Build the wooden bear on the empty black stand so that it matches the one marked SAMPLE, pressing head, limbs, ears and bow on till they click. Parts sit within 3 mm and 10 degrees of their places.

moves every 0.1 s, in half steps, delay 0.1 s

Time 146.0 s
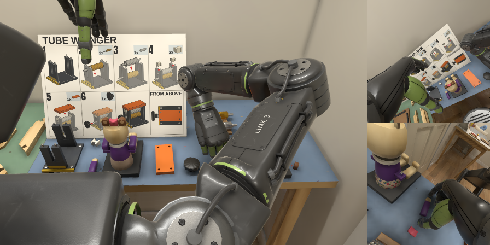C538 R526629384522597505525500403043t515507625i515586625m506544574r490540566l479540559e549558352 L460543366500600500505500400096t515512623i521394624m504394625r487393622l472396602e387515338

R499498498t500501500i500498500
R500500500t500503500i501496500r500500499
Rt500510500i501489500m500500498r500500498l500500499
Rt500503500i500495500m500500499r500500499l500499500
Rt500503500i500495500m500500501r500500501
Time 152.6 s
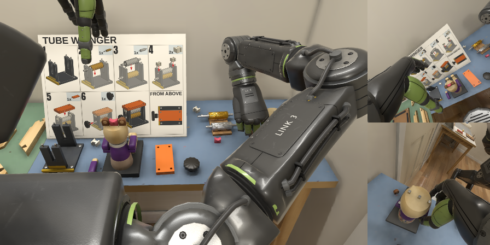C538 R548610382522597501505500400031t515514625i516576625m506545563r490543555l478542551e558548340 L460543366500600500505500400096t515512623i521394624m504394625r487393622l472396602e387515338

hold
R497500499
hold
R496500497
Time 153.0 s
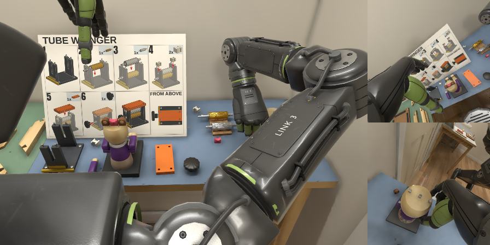C538 R548611382522597501505500400031t515514625i516576625m506545563r490543555l478542551e558548340 L460543366500600500505500400096t515512623i521394624m504394625r487393622l472396602e387515338

hold
R499500498
R500502500
hold
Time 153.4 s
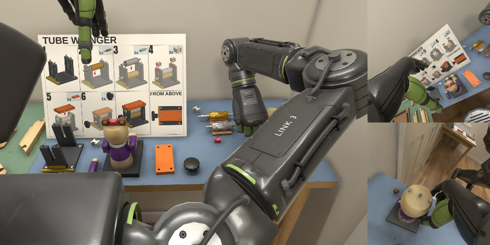C538 R548612382522597501505500400031t516514625i516576625m506545563r490543555l478542551e558549341 L460543366500600500505500400096t515512623i521394624m504394625r487393622l472396602e387515338

R499500498
hold
hold
hold
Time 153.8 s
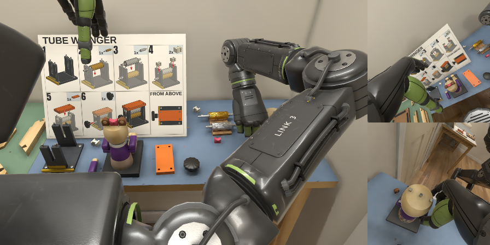C538 R548612382522597501505500400031t516514625i515576625m506545563r490543555l478542551e558549341 L460543366500600500505500400096t515512623i521394624m504394625r487393622l472396602e387515338

hold
R499500498
hold
R497502499
hold
R499502498
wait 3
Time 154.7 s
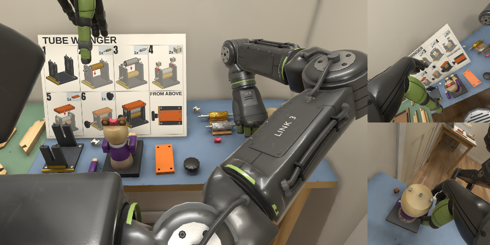C538 R548612382522597501505500400031t516514625i515576625m506545563r490543555l478542551e558549341 L460543366500600500505500400096t515512623i521394624m504394625r487393622l472396602e387515338

R499500498
hold
R499498498
R498496497
hold
R499496498
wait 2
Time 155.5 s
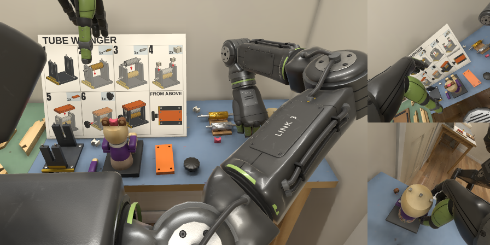C538 R548612382522597501505500400031t516514625i515576625m506545563r490543555l478542551e559549341 L461543366500600500505500400096t515512623i521394624m504394625r487393622l472396602e387515338

hold
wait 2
R497494499
R497492499
hold
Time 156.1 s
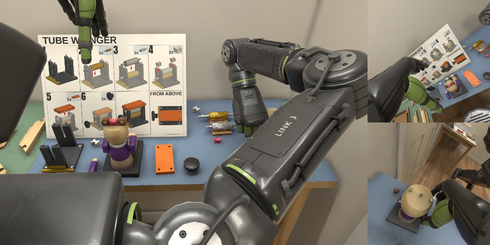C538 R548612382522597501505500400031t516514625i515576625m506545563r490543555l478542551e559549341 L460543366500600500505500400096t515512623i521394624m504394625r487393622l472396602e387515338

R498494497
hold
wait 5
R496494497
hold
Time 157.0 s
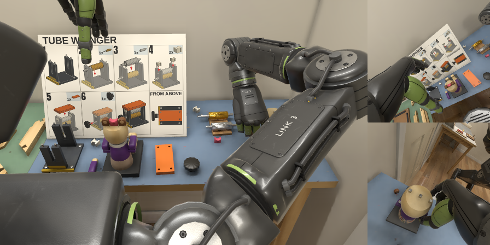C538 R548611382522597501505500400031t516514625i515576625m506545563r490543555l478542551e559549340 L460543366500600500505500400096t515512623i521394624m504394625r487393622l472396602e387515338

hold
hold
R499492498
hold
R496498497
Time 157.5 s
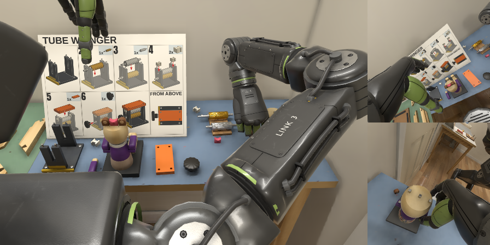C538 R548611382522597501505499400031t515514625i516576625m506545563r490543555l478542551e559549340 L461543366500600500505500400096t515512623i521394624m504394625r487393622l472396602e387515338

R496498497
hold
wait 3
R498498497
R498500497
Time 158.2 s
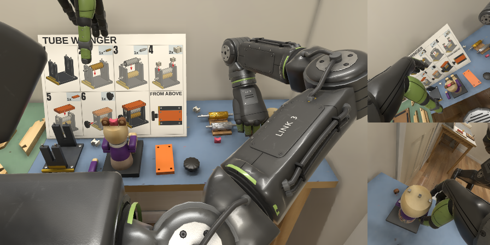C538 R548611382522597501505500400031t516514625i516576625m506545563r490543555l478542551e559549340 L460543366500600500505500400096t515512623i521394624m504394625r487393622l472396602e387515338

hold
R499502498t500517497i501483497
Rt500506499i500494499
Rt500499500i500501500
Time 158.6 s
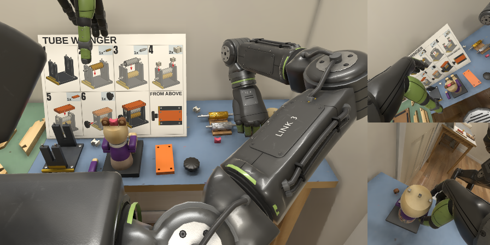C538 R548612382522597501505500400031t516514625i515576625m506545563r490543555l478542551e559549340 L460543366500600500505500400096t515512623i521394624m504394625r487393622l472396602e387515338

Rt501497500i501503500
Rt501495500i501505500
Rt500495500i500508500m500499505r500498504l500498504
Rt499498500i499506500m500500506l500499503
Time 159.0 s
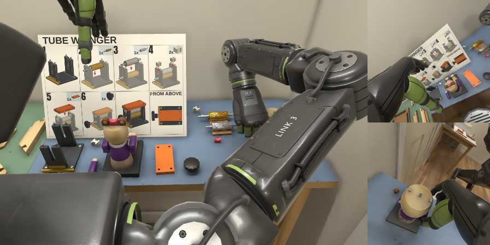C538 R548612382522597501505500400038t516510624i516580625m506545563r490543556l478542551e559549340 L460543366500600500505500400096t515512623i521394624m504394625r487393622l472396602e387515338

Rm500500506r500498507l501498506
Rm500500506r500500504
Rt500501500m500499505r500500503l500500503
Rr500500502l500500502
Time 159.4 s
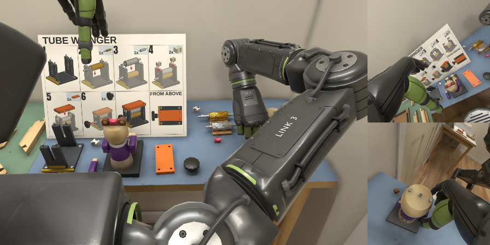C538 R548612382522597501505500400041t515508624i515585625m506544571r490541562l479540557e559549340 L460543366500600500505500400096t515512623i521394624m504394625r487393622l472396602e387515338

Rm500500502r500500502l500500502
Rr500500502l501499502
Rr500500502
hold
R495496498r500499501
R485496497
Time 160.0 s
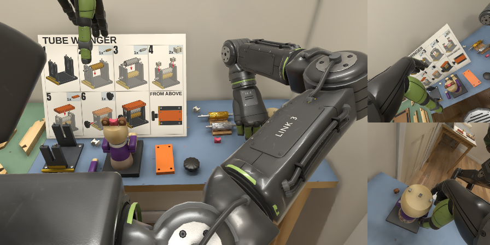C538 R548612382522597501505500400040t515509624i515585625m506544574r490541565l479539559e559549340 L460543366500600500505500400096t515512623i521394624m504394625r487393622l472396602e387515338

R471496498t500499500
R455486497504502503500
R444474499505504504500t500498500i500502500
R448464501507508508500e488480502
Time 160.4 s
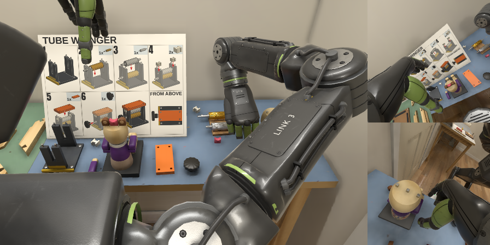C538 R541610382521598502504501400041t515508624i515585625m506544574r490540566l479539559e558549342 L460543366500600500505500400096t515512623i521394624m504394625r487393622l472396602e387515338

R459462504507512508500
R474470503507520508500
R482482501506526506500t500499500i500501500
R488490500503530505500
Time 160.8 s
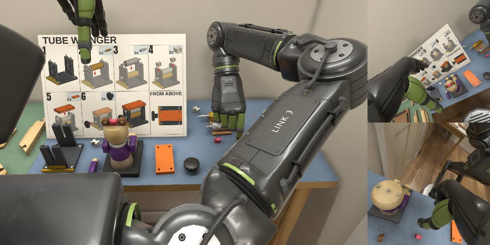C538 R533604383516599505492506400043t515507624i515586625m506544574r490540566l479539559e556545342 L460543366500600500505500400096t515512623i521394624m504394625r487393622l472396602e387515338

R489490501503532505500t500499500i500501500
R491490500503532505500t500499500i500501500
R493492499505532504500t500499500i500501500e510498490
R495492498505532504500e511498487
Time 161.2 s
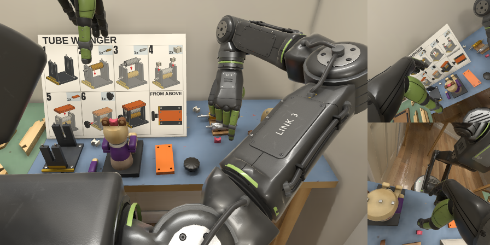C538 R531603383514599503469507405045t515506625i515587625m506544574r490540566l479539559e557546340 L460543366500600500505500400096t515512623i521394624m504394625r487393622l472396602e387515338

R497490499503532505500e513500486
R499488498502532503500
R498486501501530502500
R500486500498530501500
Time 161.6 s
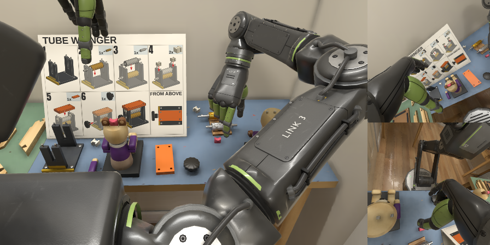C538 R531601383512599502447508416045t515506625i515588625m506544574r490540566l479539559e560546337 L461543366500600500505500400096t515512623i521394624m504394625r487393622l472396602e387515338

R499486498498532501500
R499486498501532502500e517514486
R501486497501532502500
R503486498498532501500
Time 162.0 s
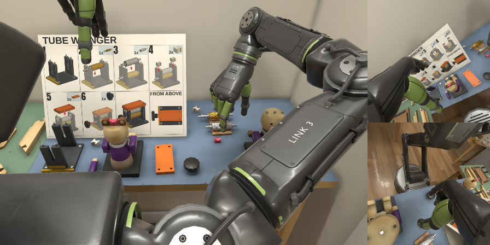C538 R531598383511599499428507431045t515506625i515588625m506544574r490540566l479539559e563547335 L460543366500600500505500400096t515512623i521394624m504394625r487393622l472396602e387515338

R502484499498532501500
R502484499498532501500
R502484499498532501500e517516481
R504484500500530500500
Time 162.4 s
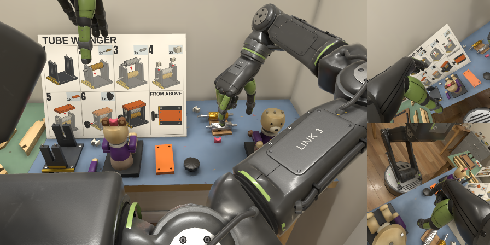C538 R532595383509599494414505450045t515506625i515588625m506544574r490540566l479539559e566548331 L460543366500600500505500400096t515512623i521394624m504394625r487393622l472396602e387515338

R506486499498532501500
R506484499497532502500
R507484501497532502500
R510484501497530502500
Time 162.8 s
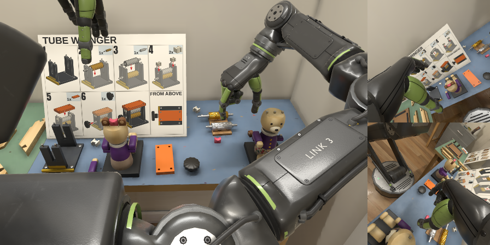C538 R534593383506599491404503472045t515506625i515588625m506544574r490540566l479539559e569551328 L461543366500600500505500400096t515512623i521394624m504394625r487393622l472396602e387515338

R514484501497530502500
R515482503497532502500
R515482503497532502500
R517482502497532502500
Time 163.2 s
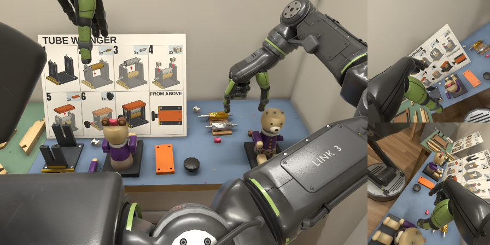C538 R537589384502599487400501496045t515506625i515588625m506544574r490540566l479539559e571552324 L460543366500600500505500400096t515512623i521394624m504394625r487393622l472396602e387515338

R519484501497530502500
R519484501497528502500
R517486502497526502500
R512488500498520501500
